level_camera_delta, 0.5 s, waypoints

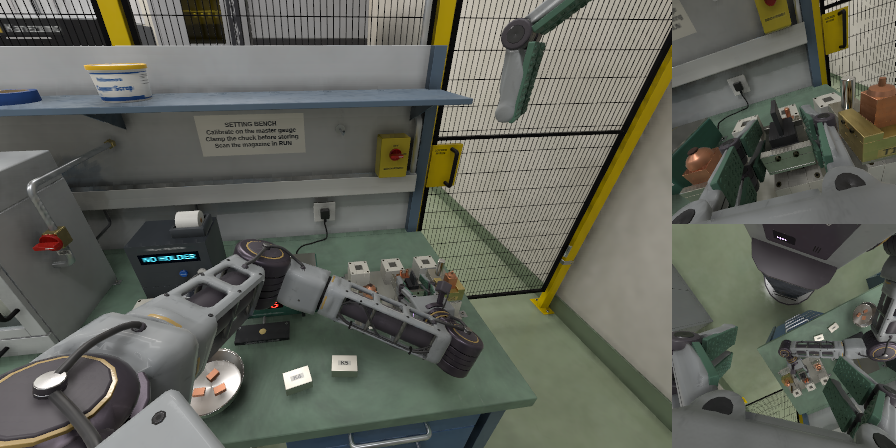R 177 43 182, 0 100 0, -79 0 61, 112. L 199 538 565, -12 23 97, 99 0 12, 52. Camera 653, 0 52 85, 100 0 0

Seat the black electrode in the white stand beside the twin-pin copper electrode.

R500500500500500500500 L500512499500500500490
